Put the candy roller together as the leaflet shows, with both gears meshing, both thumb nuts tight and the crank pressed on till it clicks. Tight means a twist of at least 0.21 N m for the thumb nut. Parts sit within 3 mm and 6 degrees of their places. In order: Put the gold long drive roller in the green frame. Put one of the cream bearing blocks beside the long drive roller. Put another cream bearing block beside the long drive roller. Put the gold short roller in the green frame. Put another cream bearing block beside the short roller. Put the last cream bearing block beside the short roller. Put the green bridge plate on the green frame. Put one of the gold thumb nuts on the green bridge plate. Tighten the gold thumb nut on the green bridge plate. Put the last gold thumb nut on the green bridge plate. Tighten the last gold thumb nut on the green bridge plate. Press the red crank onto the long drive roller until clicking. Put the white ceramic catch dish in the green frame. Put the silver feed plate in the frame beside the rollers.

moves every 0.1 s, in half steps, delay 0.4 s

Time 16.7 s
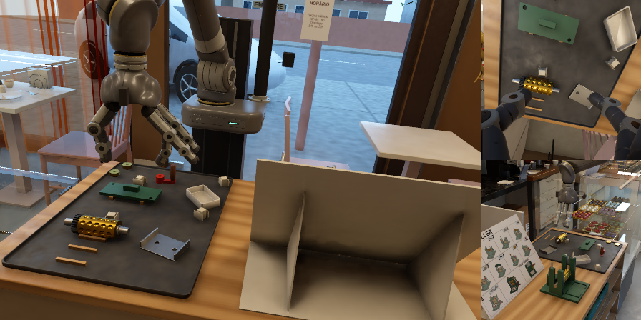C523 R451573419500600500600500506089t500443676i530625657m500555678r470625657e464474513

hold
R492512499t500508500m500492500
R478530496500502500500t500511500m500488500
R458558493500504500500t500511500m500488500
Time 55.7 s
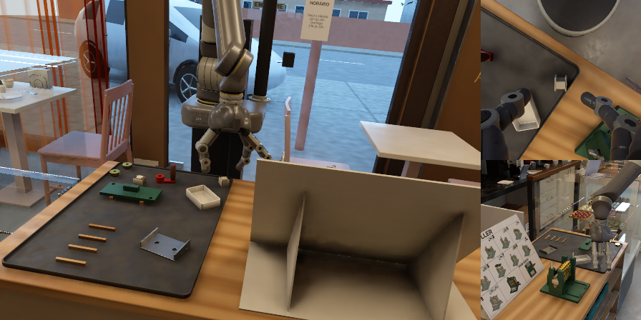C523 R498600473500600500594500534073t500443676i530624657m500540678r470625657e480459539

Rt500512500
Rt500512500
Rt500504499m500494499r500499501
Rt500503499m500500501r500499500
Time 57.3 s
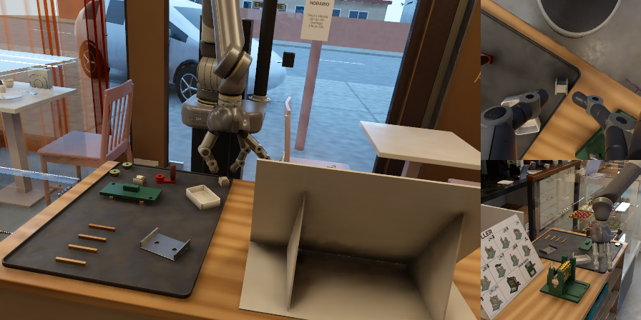C523 R498602474500600500594500535035t500469676i530625657m500528678r470624657e480460539

hold
hold
Rt500506500m500494501
R497500501m500491501
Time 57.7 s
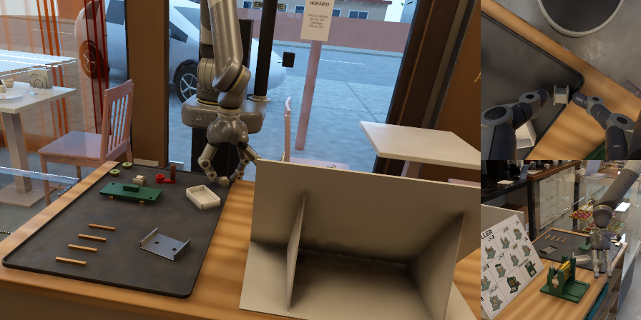C523 R498609474500600500593500536035t500469676i530625657m500527677r470624657e478462532

Rt500506500
Rt500506499m500495500
R498502499m500496499r500500501
R500500500500502500500t500512496i500497503m500484494r500495505
Rt500518493i500493506m500473488r500493506
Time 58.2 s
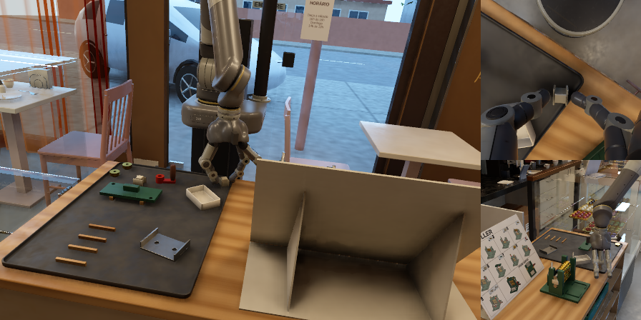C523 R498609474500600500593500536028t500473676i530625657m500524678r470624657e478462532

R498500499500500500500t500518492i500491508m500473487r500491508
Rt500517494i500492506m500475489r500491507
R500498500t500515494i500492506m500478490r500493505
Rt500514495i500493505m500479491r500494504
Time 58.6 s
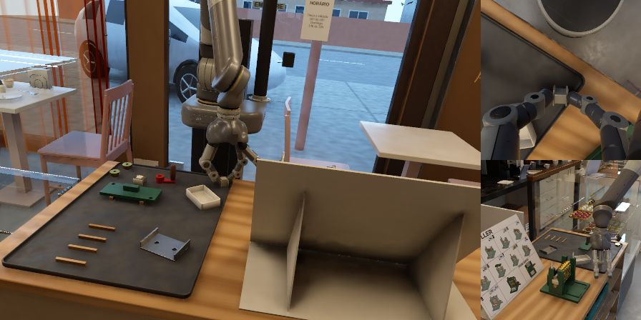C523 R498610474500600500594500535018t500477676i530624657m500518678r470624657e478462532

R500494500i500497502r500494504
R500482500m500480492r500494504
R504464500t500513496r500495503
R521436495500504500500m500481492
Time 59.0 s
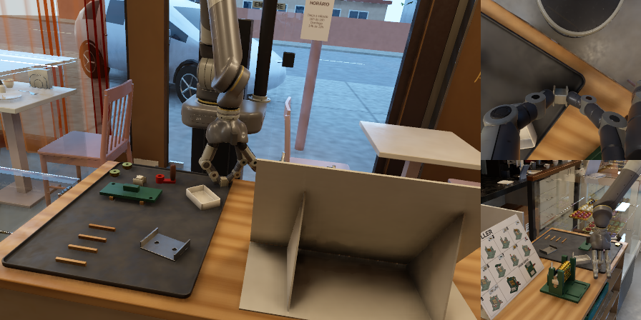C523 R498610474500600500594500535016t500478675i530611668m500518677r470612667e478462532

R544414491500510500500r500498501
R574416485500514500500t500512496m500482493r500498501
R598428479502518501500t500511496m500483493r500497501
R606436473502524501500m500484494
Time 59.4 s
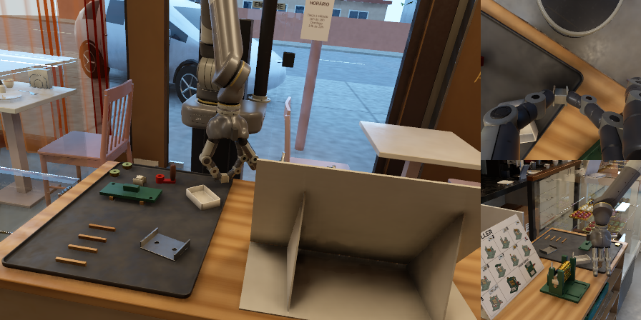C523 R498605474500600500594500535016t500478675i530605672m500518677r470606672e479461535

R606438473500526500500t500510496m500485494r500497501
R606438473501526498500r500496502
R606440469501524498500t500510497m500486495r500495502
R603444457500524500500
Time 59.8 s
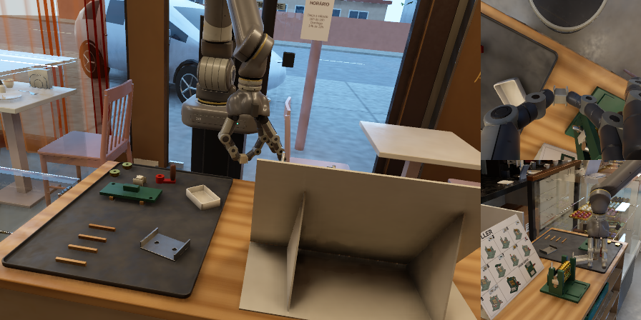C523 R510589472500600499596500527017t500478676i530605672m500518678r470603673e484458544

R601446448500524500500r500497501
R592454432501522498500
R579472419501518498500
R560514424501512498500t500508497m500488495
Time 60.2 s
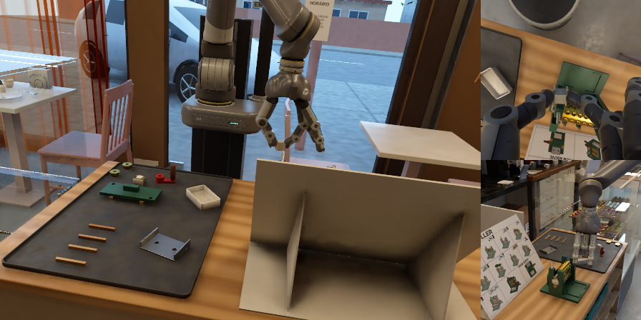C523 R537574465500600500600500506017t500478676i530605672m500518678r470598675e488460538

R541550443498508499500
R518556468t500507498m500489496
R503544491m500488496
R496524500t500508497m500487495
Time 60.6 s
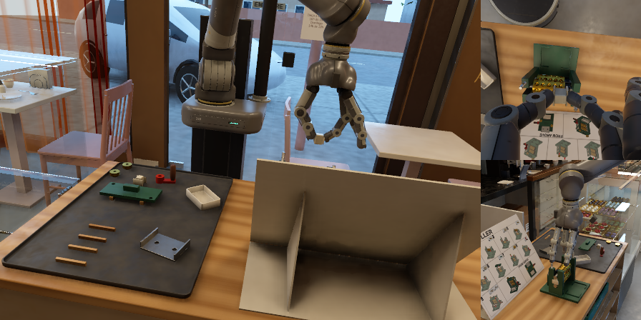C523 R557564450499600500599501489017t500478676i530605672m500518678r470595676e495467522

Ri500503498
R500500500
R500500500
R500500500503500499500
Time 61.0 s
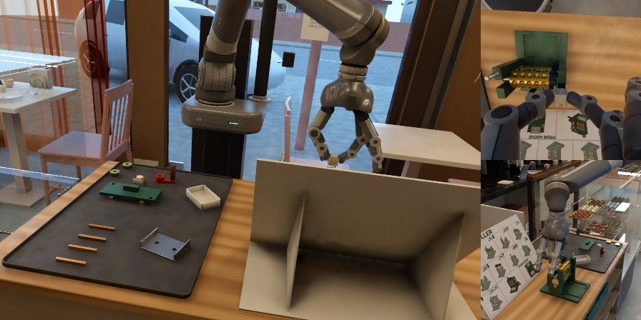C523 R563574442499600500599501485017t500478676i530605672m500518678r470595676e500475512

R500500496512500496500
R501502492523500496500
R502504488529500496500
R502504490529500496500
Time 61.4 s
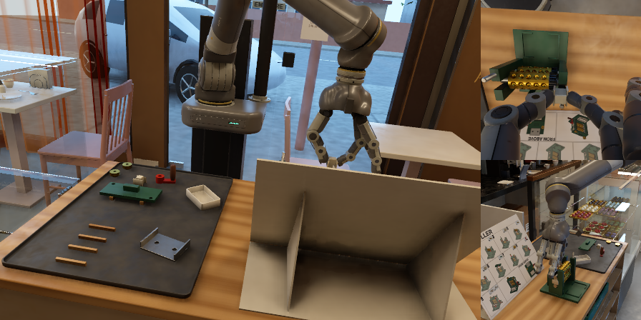C523 R563575443500600500599500485017t500478676i530605672m500518678r470595676e500474512

R501502492529502496500
R499502491530502494500
R500504489530500494500
R500506489527500495500
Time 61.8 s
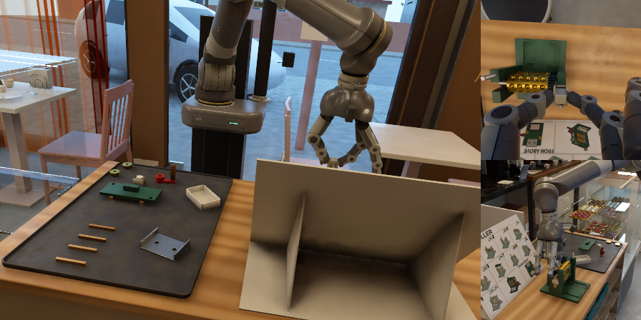C523 R563575441503598517599500485017t500478676i530605672m500518678r470595676e500480504

R501508496518502498500
R500510500
R499510502
R500512500
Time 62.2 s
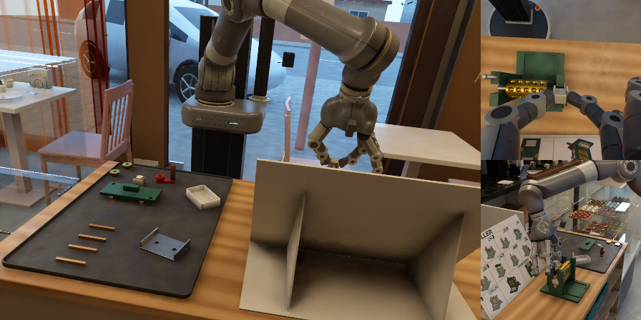C523 R563575440507592539599499485017t500478676i530605672m500518678r470595676e502492493

R500512500
R500510500
R500510500t500509497m500486495
R501512498m500485494
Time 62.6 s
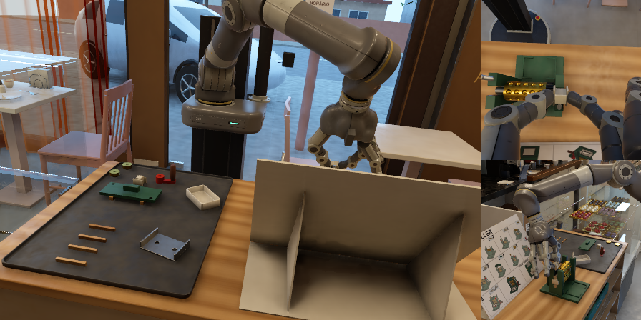C523 R564578439507590543599500484017t500478676i530605672m500518678r470595676e504498490

R501514498t500510497
R501516498
R501500498t500511496
R501498498t500512496m500484494
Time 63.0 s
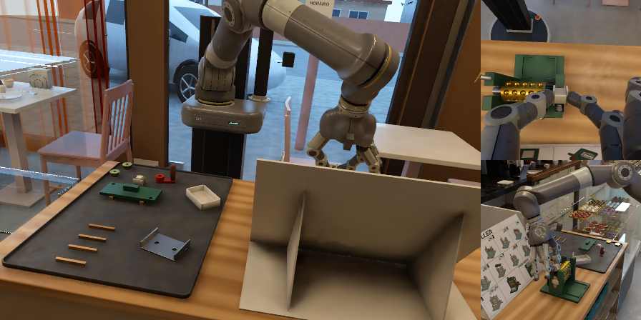C523 R563580440507590543599500484017t500478676i530605672m500518678r470595676e504498489

hold
hold
hold
hold
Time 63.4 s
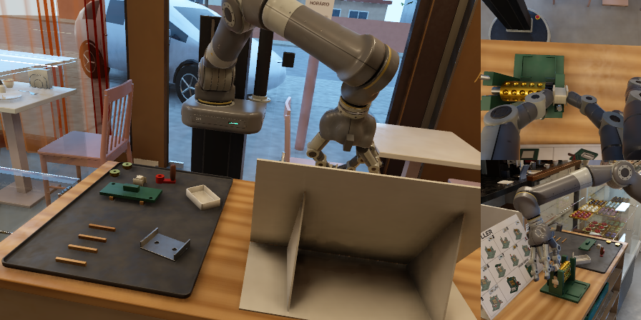C523 R564580439507590543599500484017t500477676i530605672m500518677r470595676e504498489

R500502500
R500510500
R499518502
R501518503
Rm500483494
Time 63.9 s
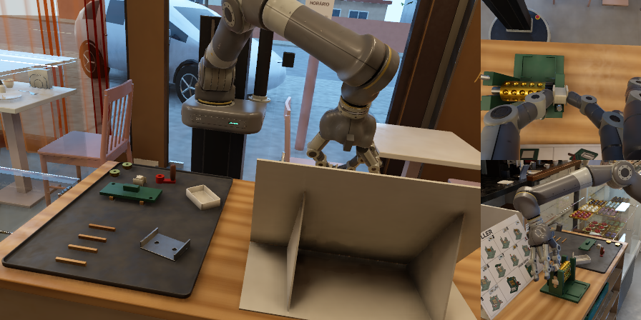C523 R564580439507590543599500484017t500478676i530605672m500518677r470595676e504498489

Rt500513495m500482493
Rt500514495m500481493
R501510503499498502500
R500504504493498502500m500480492
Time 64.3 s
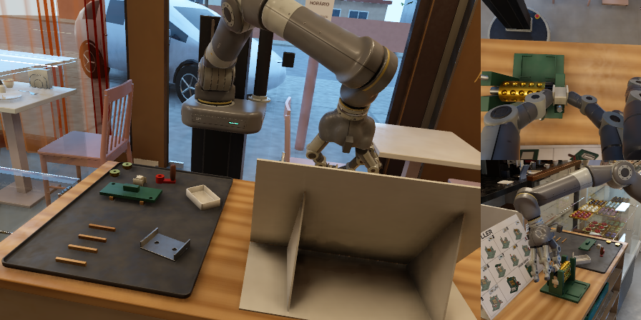C523 R563581440508590543599499484017t500478676i530605672m500518677r470595676e503498489

R502498505486500503500t500515495
R501494509468500505500
R501492513450498507500
R503490516441498510500
R503494516439500509500
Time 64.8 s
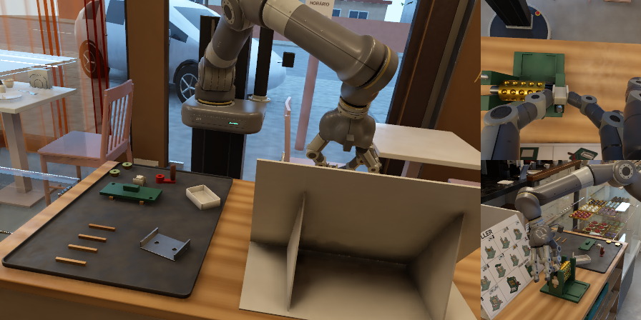C523 R564581440506592540599500484017t500478676i530605672m500518677r470595676e503497490

R501496513439500509500
R501494513441498508500t500514495m500481493
R502494511457498507500
R501494509473498505500t500513495m500482493
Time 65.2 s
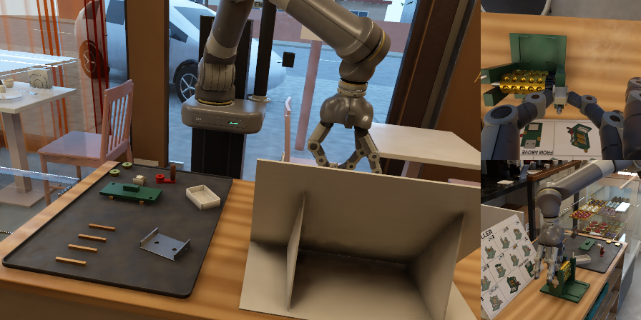C523 R564580441500600504599500485017t500478676i530605672m500518677r470595676e501480505

R499498502487500501500t500512495m500483493
R500498500496500500500t500512496m500483494
R500500500
hold
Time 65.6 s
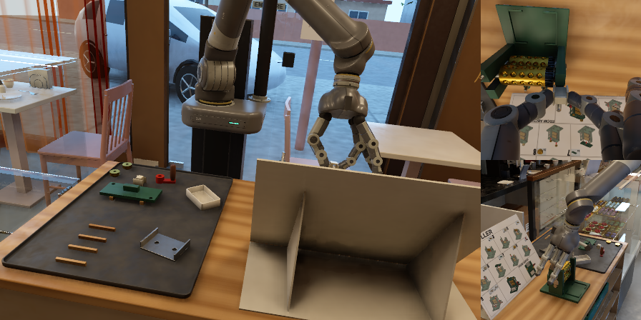C523 R564579443495594468599500486017t500478676i530606672m500518678r470595676e503468524

hold
R497500501t500510496m500484494
R497502501500502500500m500485494
R497504501t500509497
